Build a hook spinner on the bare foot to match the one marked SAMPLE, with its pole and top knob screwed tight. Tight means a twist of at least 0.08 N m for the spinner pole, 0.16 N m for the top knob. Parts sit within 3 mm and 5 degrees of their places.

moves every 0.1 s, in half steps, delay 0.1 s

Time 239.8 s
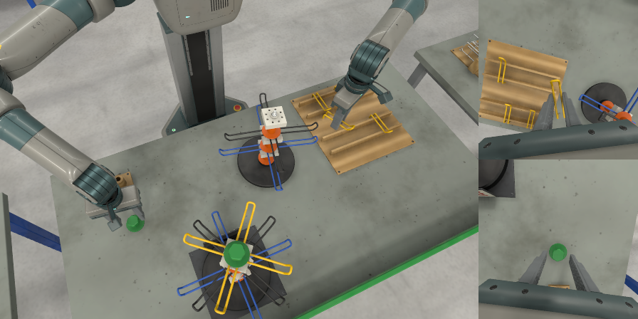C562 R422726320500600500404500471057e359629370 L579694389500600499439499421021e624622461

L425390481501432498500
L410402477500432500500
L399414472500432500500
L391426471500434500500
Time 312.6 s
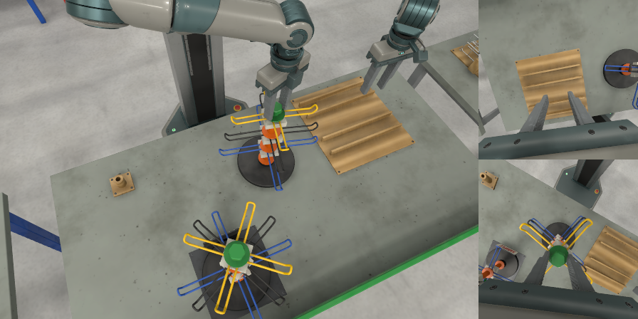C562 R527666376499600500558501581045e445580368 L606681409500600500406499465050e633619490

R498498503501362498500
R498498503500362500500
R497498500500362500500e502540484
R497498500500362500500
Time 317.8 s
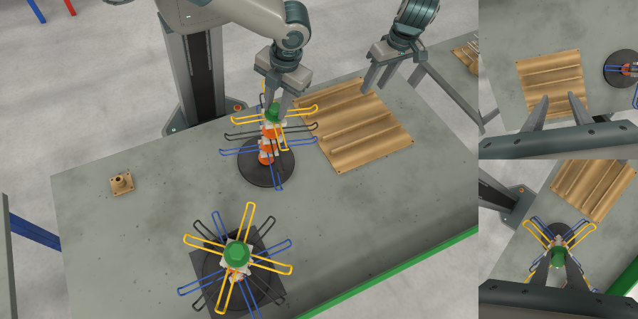C562 R527666376500600500569500428034e451561383 L606681409500600500406500465050e633619490

R496498502500550500500
R497498500500536500500
R497498500500492500500
hold
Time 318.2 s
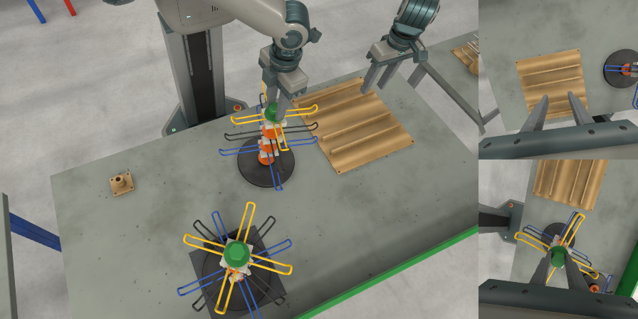C562 R527666376500600500547500412034e452559385 L606681409500600500406499465050e633619490

hold
hold
hold
R496498502500510500500
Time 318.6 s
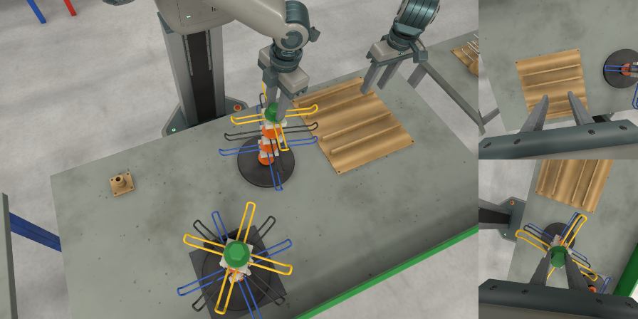C562 R527666376500600500554500416034e451559385 L606681409500600500406499465050e633619490

R496498502500522500500
R496498502500532500500
R497498500500534500500
R497498500500524500500
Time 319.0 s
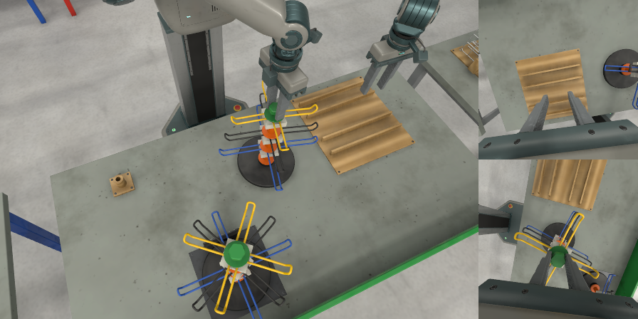C562 R527666376500600500544500410034e452558386 L606681409500600500406499465050e633619490

hold
R496498502500506500500
hold
hold
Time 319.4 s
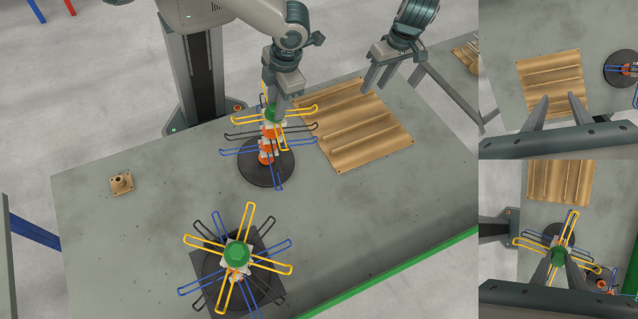C562 R527666376500600500537500407034e453557387 L606681409500600500406499465050e633619490

hold
R497498500500502500524
hold
hold
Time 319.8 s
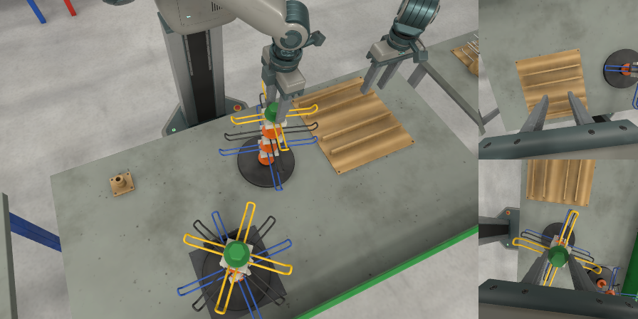C562 R527666376500600500536500407058e453557387 L606681409500600500406499465050e633619490

hold
R496492502
R496480502
R490460500500496500500
R481440499500492500500
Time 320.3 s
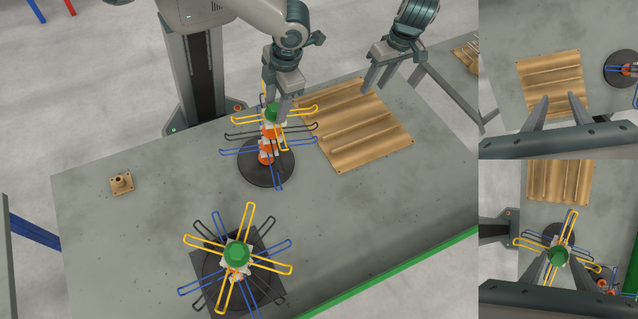C562 R527664376500600500536500407058e452556388 L606681409500600500406499465050e633619490

R455436490500480500504
R422446481500466500500
R389464472500450500500
R368474467500440500503
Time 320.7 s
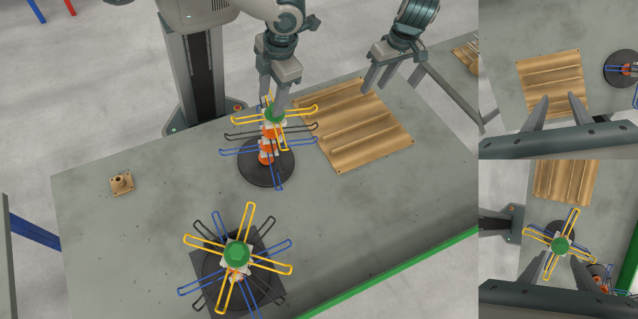C562 R519654374500600500549500413062e438553386 L606681409499600500406499465050e633619490

R357482466500436500506
R355484465500434500500
R363486468500438500500
R381486471499444502500
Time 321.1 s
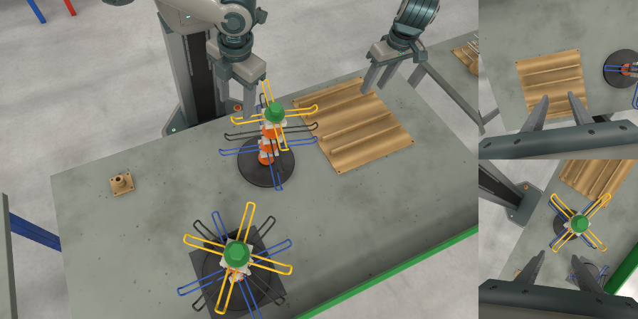C562 R495651367501600500578499437068e411556380 L605681409500600500406499465050e633619490

R406490480500456503500
R434492485500470503500
R460496491500482503503
hold
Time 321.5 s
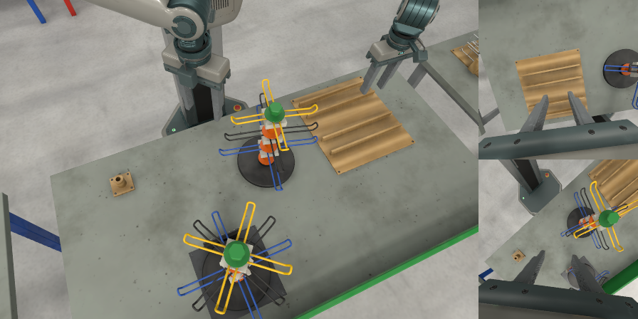C562 R480650363501600500591499459068e398560379 L605681409500600500406499465050e633619490

R492498501
hold
hold
hold
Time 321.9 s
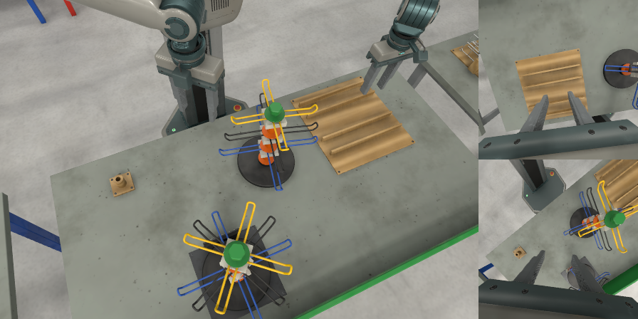C562 R479650363500600500592500461071e397560379 L606681409500600500406499465050e633619490

hold
hold
hold
hold
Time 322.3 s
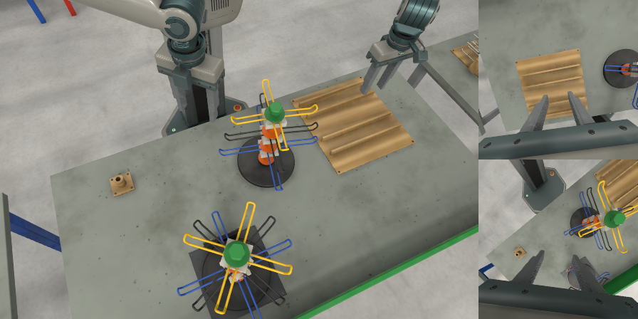C562 R478650363500600500592500461071e398560379 L606681409500600500406500465050e633619490

hold
hold
hold
hold
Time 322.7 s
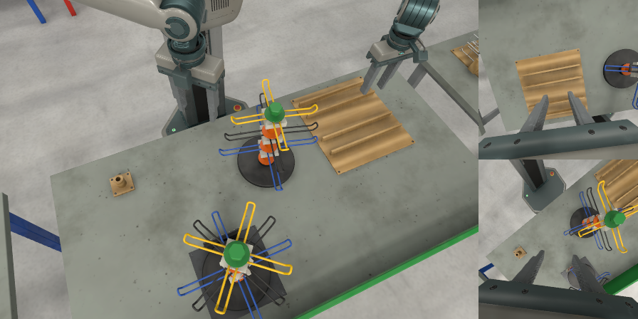C562 R478650363500600500592500461071e398560379 L606681409500600500406500465050e633619490

done
